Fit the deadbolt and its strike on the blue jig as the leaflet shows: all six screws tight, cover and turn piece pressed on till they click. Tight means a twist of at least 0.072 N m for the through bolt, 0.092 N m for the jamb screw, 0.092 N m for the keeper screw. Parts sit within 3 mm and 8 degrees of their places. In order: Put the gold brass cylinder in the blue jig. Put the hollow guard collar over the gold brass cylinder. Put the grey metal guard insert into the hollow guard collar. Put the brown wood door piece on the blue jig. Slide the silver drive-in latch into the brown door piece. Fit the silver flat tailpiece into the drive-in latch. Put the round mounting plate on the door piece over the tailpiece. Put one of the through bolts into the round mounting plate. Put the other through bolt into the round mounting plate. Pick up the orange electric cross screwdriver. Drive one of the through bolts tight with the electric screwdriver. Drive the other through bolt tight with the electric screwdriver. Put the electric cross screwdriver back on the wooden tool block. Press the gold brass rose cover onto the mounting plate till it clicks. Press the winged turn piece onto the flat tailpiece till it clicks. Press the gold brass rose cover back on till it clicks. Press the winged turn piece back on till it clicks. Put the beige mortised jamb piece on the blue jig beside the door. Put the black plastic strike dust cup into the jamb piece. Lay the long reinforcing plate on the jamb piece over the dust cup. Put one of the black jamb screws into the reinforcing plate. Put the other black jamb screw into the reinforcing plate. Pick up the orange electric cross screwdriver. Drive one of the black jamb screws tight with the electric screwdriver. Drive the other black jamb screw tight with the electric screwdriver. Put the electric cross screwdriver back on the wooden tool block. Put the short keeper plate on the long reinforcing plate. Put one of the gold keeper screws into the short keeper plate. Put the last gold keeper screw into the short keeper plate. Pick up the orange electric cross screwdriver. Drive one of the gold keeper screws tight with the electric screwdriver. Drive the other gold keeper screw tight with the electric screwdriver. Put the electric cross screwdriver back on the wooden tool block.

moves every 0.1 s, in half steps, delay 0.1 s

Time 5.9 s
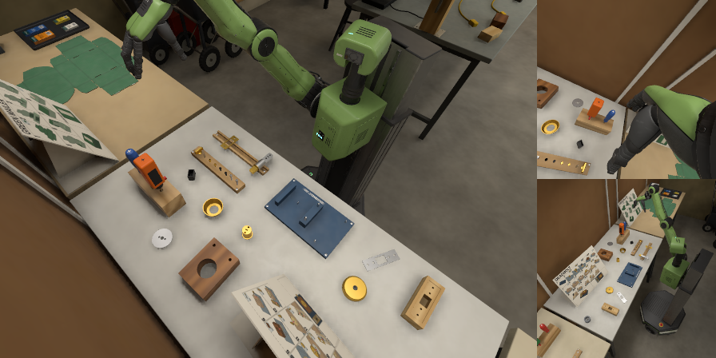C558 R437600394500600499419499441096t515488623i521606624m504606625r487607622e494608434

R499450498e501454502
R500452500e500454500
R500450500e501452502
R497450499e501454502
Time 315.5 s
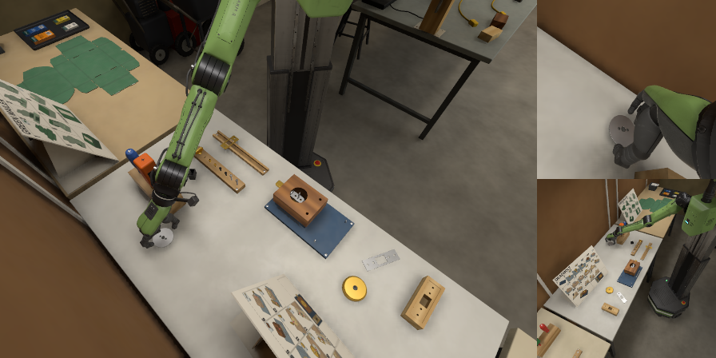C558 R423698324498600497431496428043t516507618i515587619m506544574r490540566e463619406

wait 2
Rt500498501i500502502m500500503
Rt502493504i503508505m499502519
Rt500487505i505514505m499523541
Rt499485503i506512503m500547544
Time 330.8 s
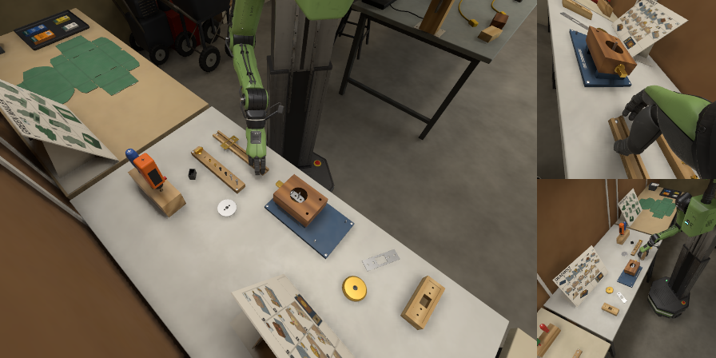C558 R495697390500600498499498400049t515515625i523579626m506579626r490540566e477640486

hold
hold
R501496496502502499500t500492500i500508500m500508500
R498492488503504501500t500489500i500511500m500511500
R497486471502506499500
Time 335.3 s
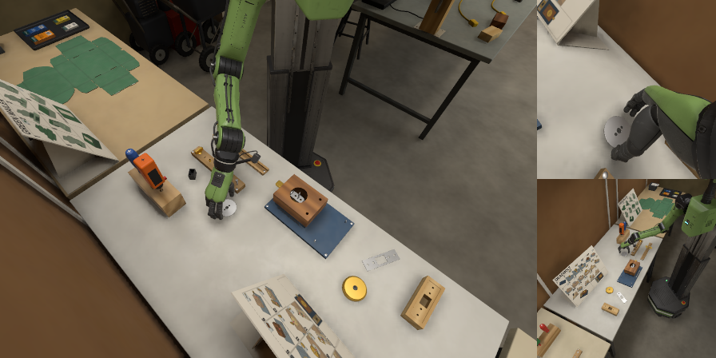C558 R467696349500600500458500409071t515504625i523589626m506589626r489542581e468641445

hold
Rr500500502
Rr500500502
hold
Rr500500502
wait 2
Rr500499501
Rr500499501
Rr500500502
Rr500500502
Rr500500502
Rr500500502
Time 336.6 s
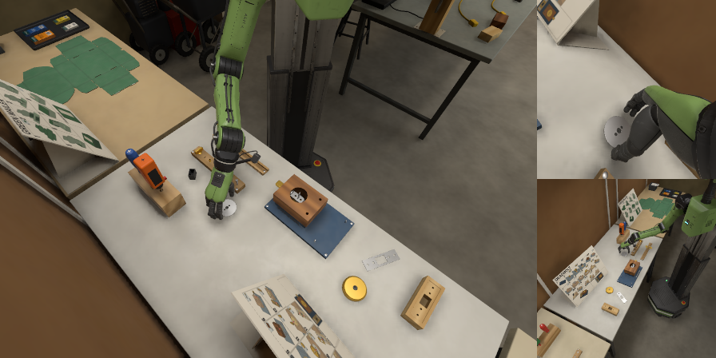C558 R467696349500600500458500409071t515504625i523589626m506589626r489540588e468641445

hold
Rr500500502
hold
Rr500500502
hold
Rr500500502
hold
Rr500500502
hold
Rr500500502
hold
Rr500500502
Rr500500502
hold
Rr500500502
hold
Rr500500502
Rr500501502
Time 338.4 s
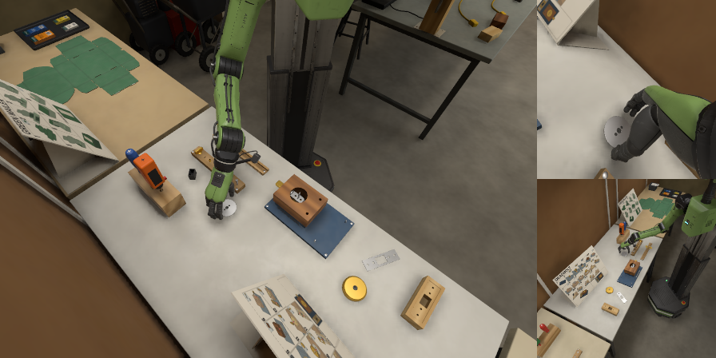C558 R467696349500600500458500409071t515504625i523589626m506589626r489541600e468641445

Rr500501502
Rr500501502
hold
Rr500500502
hold
Rr500500502
Rr500501502
hold
Rr500501502
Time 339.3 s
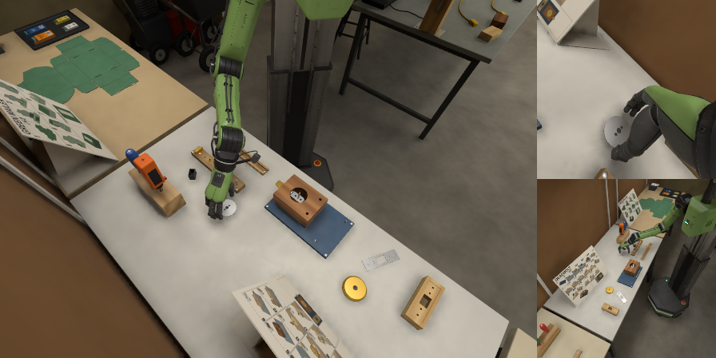C558 R467696349500600500458500409071t515504625i523589626m506589626r489542604e468641445

hold
Rr500501502
Rr500501502
hold
Rr500501502
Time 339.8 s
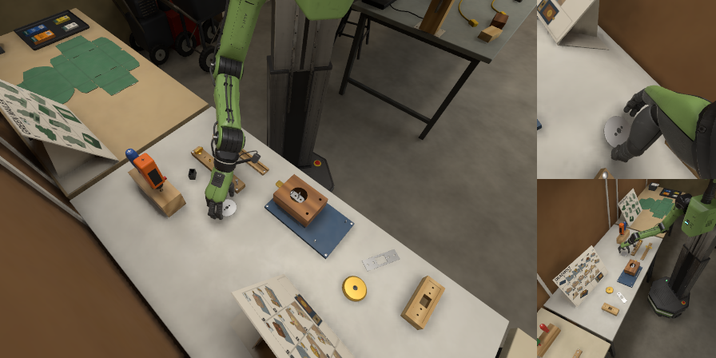C558 R467696349500600500458500409071t515504625i523589626m506589626r489545609e468641445

hold
Rr500501502
hold
Rr500501502
hold
Rr500501502
hold
Rr500501502
hold
Rr500501502
hold
Rr499501502
Rr499501502
Rr499502502
hold
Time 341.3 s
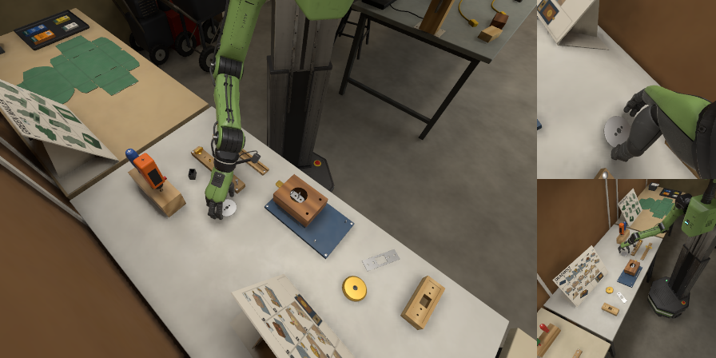C558 R467696349500600500458500409070t515504625i523589626m506589626r489548615e468641445

Rr500502502
hold
hold
Rr500501501
hold
Rr500501501
Rr499501501
hold
Rr500501501
Rr500501501
Rr500501501
Rr500501501
Rr500501501
Rr500501501
Rr500501501
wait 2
R500504500
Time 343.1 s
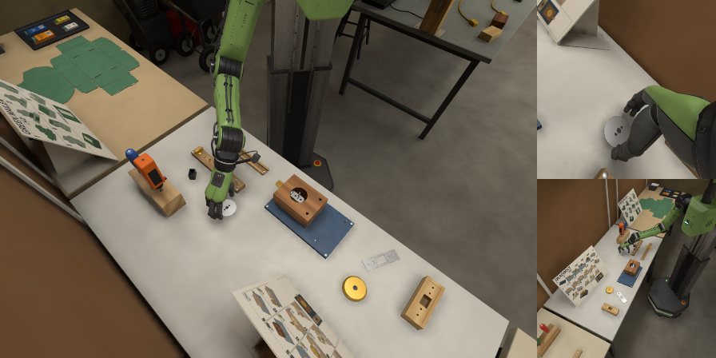C558 R467696349500600500458500409070t515504625i523589626m506589626r488555622e468641445

R501508502
R501510502500498500500
R501510502
hold
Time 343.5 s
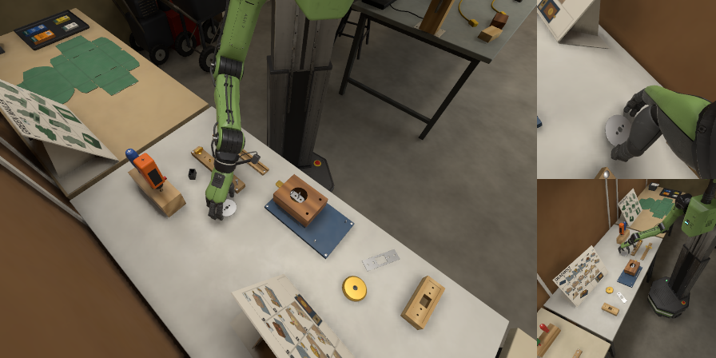C558 R467698350500600500459500409070t515504625i523589626m506589626r488555622e468642445

R500504500
hold
R502504499
hold
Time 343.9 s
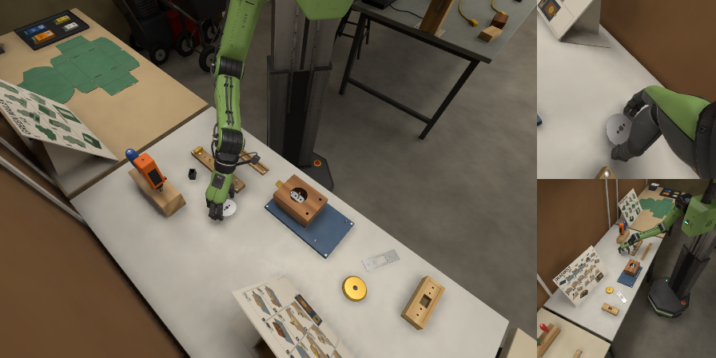C558 R467699350500600500459500409070t515504625i523589626m506589626r488555622e468642445

hold
R500500500
hold
Rr499501500
hold
R500502500
R500502500500498500500
R500504500r501500500
hold
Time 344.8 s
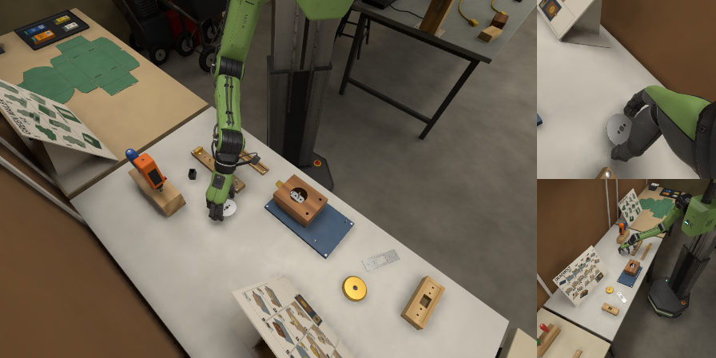C558 R467699349500600500460500408070t515504625i523589626m506589626r487555621e469642445

R500502500500500500500r501499500
Rr501498500
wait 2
R501502502r499501501
Rr499503502
R499502503r498505502
R497502503500502500500
hold
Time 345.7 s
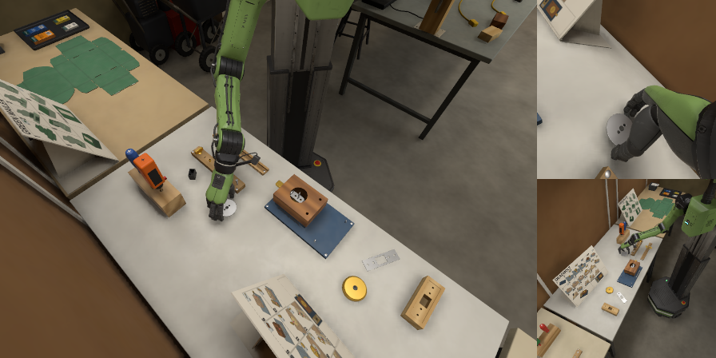C558 R467699350500600500460500408070t515504625i523589626m506589626r487554621e468642445

Rr499505501
R500504500
Rr500504501
Rr501501501
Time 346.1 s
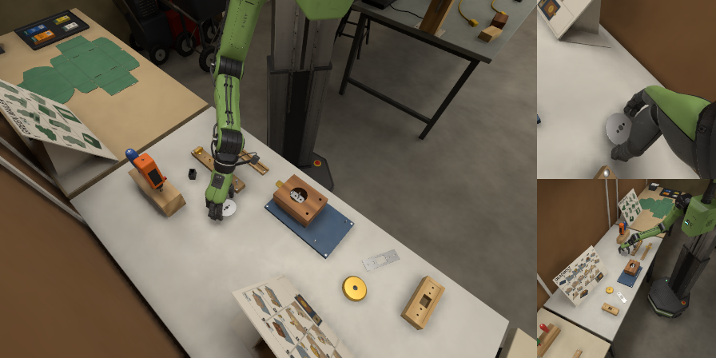C558 R466699350500600500459500409070t515504625i523589626m506589626r487556621e468642446

Rr501499501
Rr501497500
R502506499
hold
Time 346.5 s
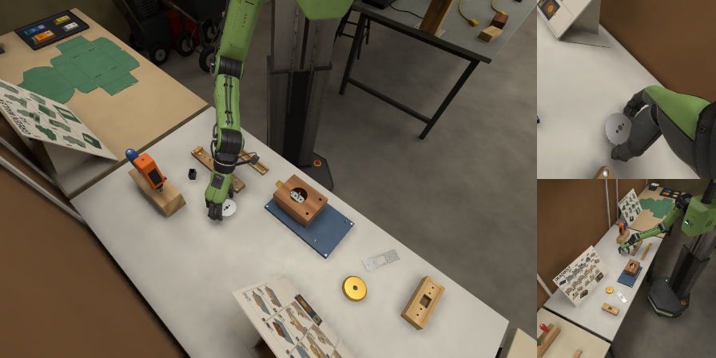C558 R466699350500600500460500409070t515504625i523589626m506589626r488553621e468641445

hold
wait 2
R501506502
hold
hold
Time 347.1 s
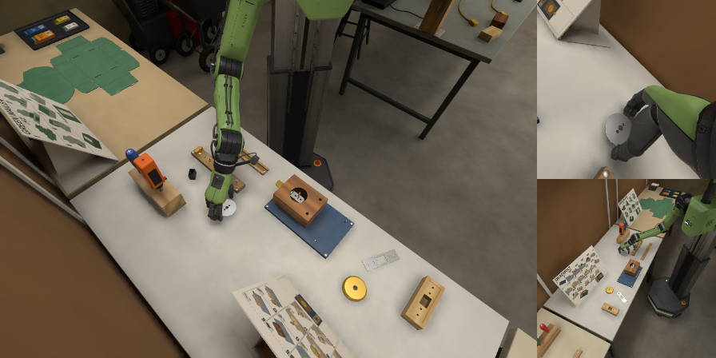C558 R466700350500600499460499409070t515504625i523589626m506589626r488552621e468641445

hold
R499506503
hold
R497506505502502499500
hold
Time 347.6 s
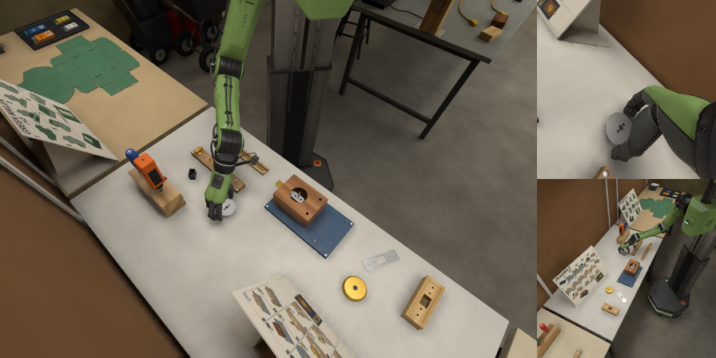C558 R466700350500600499460499409070t515504625i523589626m506589626r488552621e468641445

hold
hold
hold
hold
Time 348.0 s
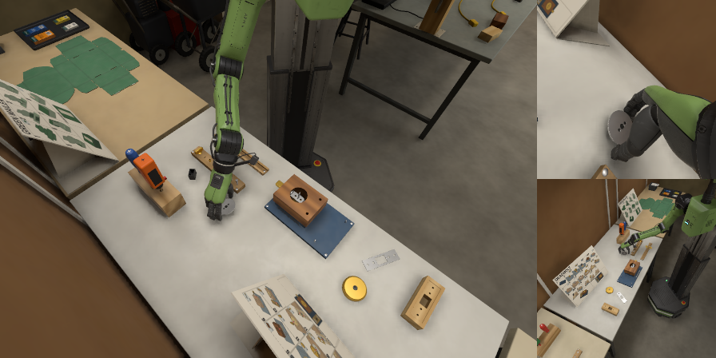C558 R466700350500600500459500409070t515504625i523589626m506589626r488552621e468641445

R499504503
hold
R498504501
hold
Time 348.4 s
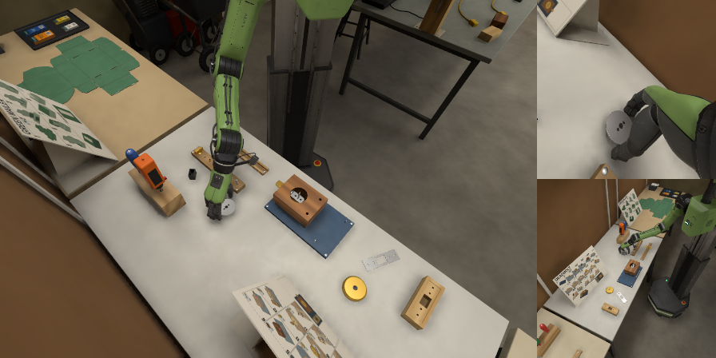C558 R465700350500600500459500409070t515504625i523589626m506589626r488553621e468641446

hold
hold
R500498500500502500500t500502500m500499500r502483475
R500496500t500510500i500496500m500495499r502485448
R502494499t501519499i500491500m500490499r501494451
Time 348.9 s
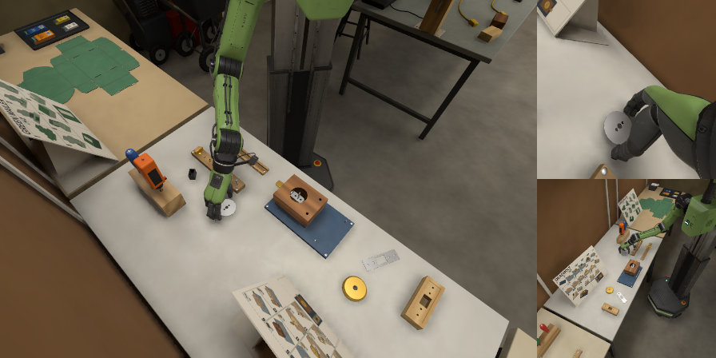C558 R465700350500600500458500409069t515505625i523589626m506589625r490540606e467641446

R504496499t501523498i499488500m500489499
R506496498498498501500t500492500i500503500m500504501r500502495
R507500496498496501500t500485500r500500498
R508504498t500480499i501507499r500500499
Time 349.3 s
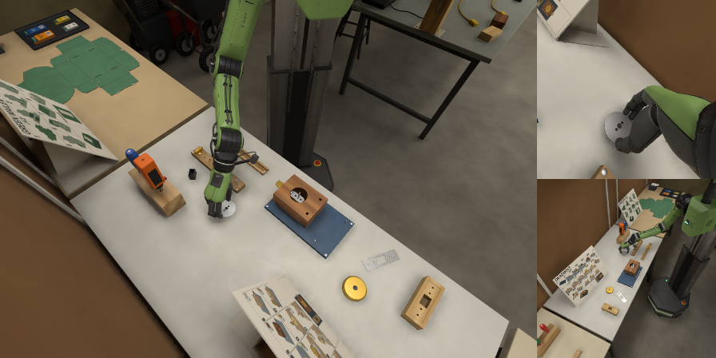C558 R466699350500600499459499409061t515510625i523586626m506585626r490540567e468641446

R507500496500496500500t500493499i500502499
R508498498498496501500t500501500
R506496498
hold
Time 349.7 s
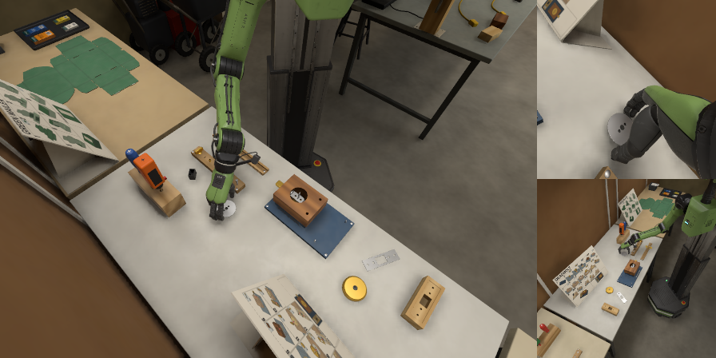C558 R467699350500600499461499408069t515504624i523588625m506588626r490540566e468642446

R502500499
hold
hold
R503500495
R504500492500498500500
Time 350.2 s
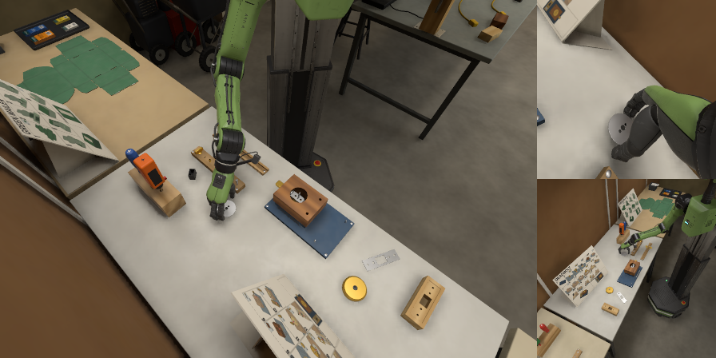C558 R468699349500600499462499408068t515505624i523588625m506588626r490540566e469642446

R502504493
R501508497
hold
R500502500
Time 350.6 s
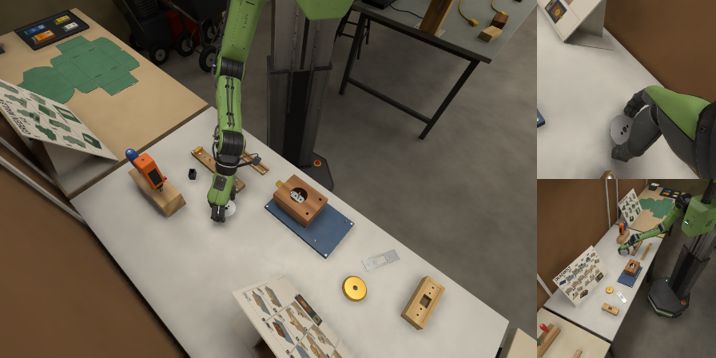C558 R468700348500600499462499407068t515505624i523588625m506588626r490540566e469642445

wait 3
Rt500505500i500494501m500495500
hold
Ri500494500m500495500
Rt500504500i500496500m500496500
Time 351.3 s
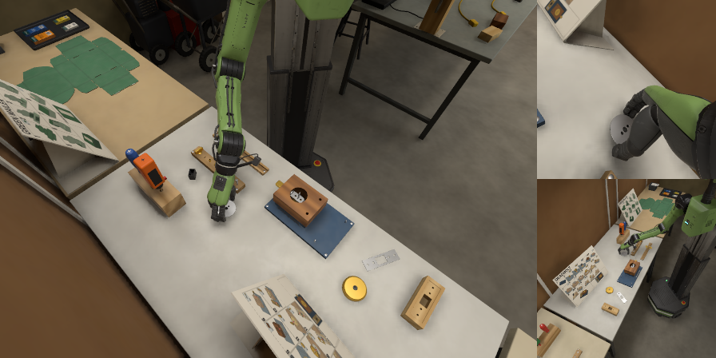C558 R468700348500600499462499407060t515508624i523583626m506584626r490540566e469642445

Rt500501500i500501500m500499500
Rt501514499i500495499m500493498r500500499
Rt502528496i499488499m500487497r500500497
Rt503538491i499482497m500482495
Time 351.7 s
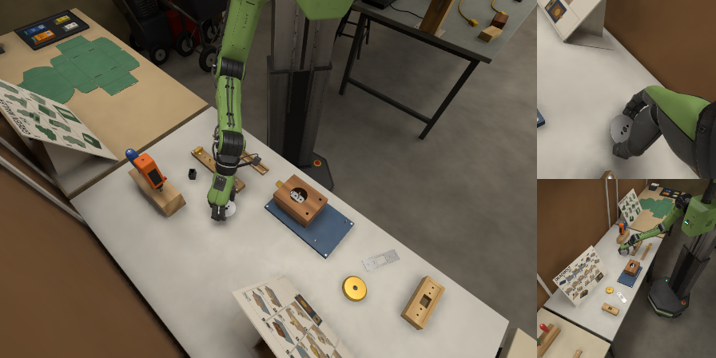C558 R468700348500600499462499407055t515511624i523580625m506582625r490540565e469642445

Rt502534493i499485498m500483496r500500497
Rt501530494r500500497
R498512501t501517497i499491499m500487498
R496514501t500511498i499494499m500490498r500500497
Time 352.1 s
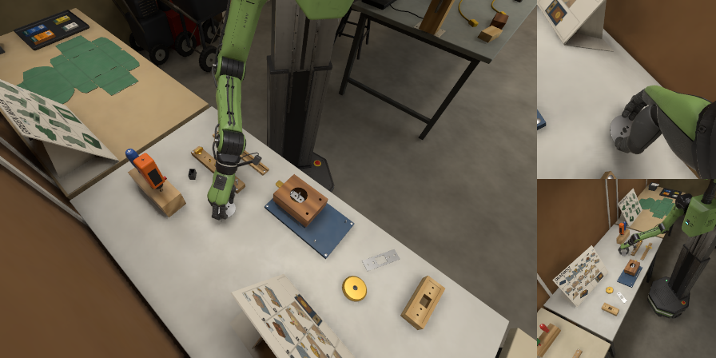C558 R468699348500600498462498407041t516520624i523575625m506578625r490540561e469642445

Rt500507499i500497500m500493499
R497516503503498501500t500504500i500499500m500495500r500501497
Rt500501500i500501500m500496500
Rt499500500m500497500r500501499
